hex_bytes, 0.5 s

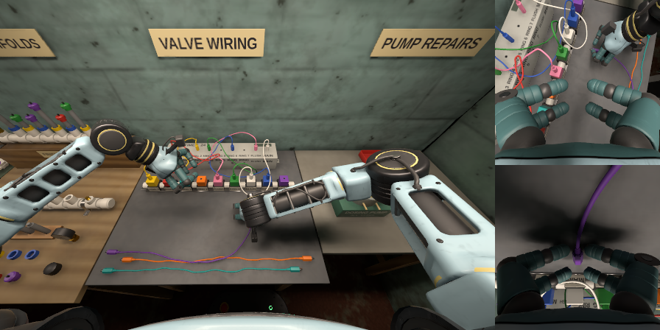R 14 587 284, -3 90 44, -100 0 -6, 16, tips 19 -16 109, 19 16 109, -19 16 109, -19 -16 109. L -160 400 309, 57 81 16, 27 0 -96, 22, tips 19 19 109, 19 -19 109, -19 -19 109, -19 19 109. Base. Head 0 49. Camera 591, 0 75 66, 100 0 0

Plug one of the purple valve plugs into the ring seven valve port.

800800800800800800F057FB83A8038007C48038007BB804800841801800800800800800800CE2800800800800800800800800800800800800800800800800800
